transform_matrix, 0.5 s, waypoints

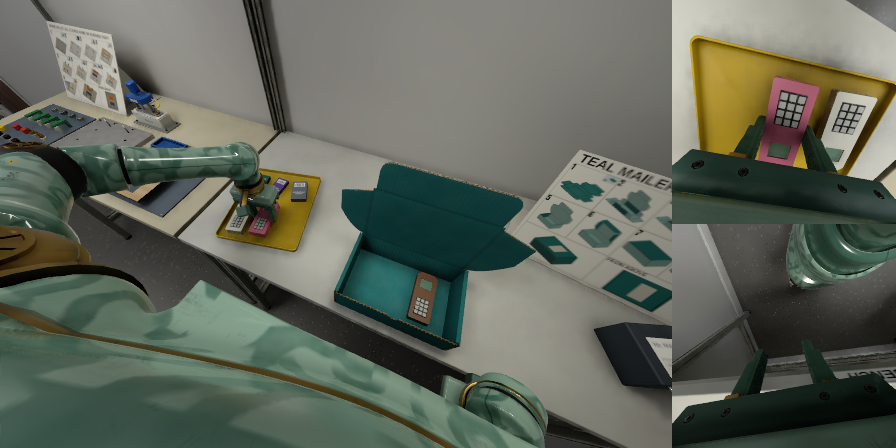R 184 -213 852, 9 -14 -99, 2 99 -14, 50. L 398 391 894, 1 0 -100, -19 98 -1, 49. Base. Head 24 55. Camera 107 30 1444, 52 23 -82, 40 -91 0
right matrix: -0.996 0.018 0.088 0.184 0.006 0.990 -0.138 -0.213 -0.090 -0.137 -0.987 0.852; gripper: 0.050
left matrix: -0.982 -0.188 0.013 0.398 -0.188 0.982 -0.005 0.391 -0.011 -0.007 -1.000 0.894; gripper: 0.049
base: 0.000 0.000 0.000
head: 0.416 0.962

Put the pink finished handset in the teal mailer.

right matrix: -0.996 0.018 0.089 0.184 0.006 0.990 -0.137 -0.213 -0.090 -0.136 -0.987 0.852
left matrix: -0.986 -0.164 -0.020 0.379 -0.165 0.986 0.003 0.336 0.019 0.007 -1.000 0.972; gripper: 0.039
head: 0.414 0.961
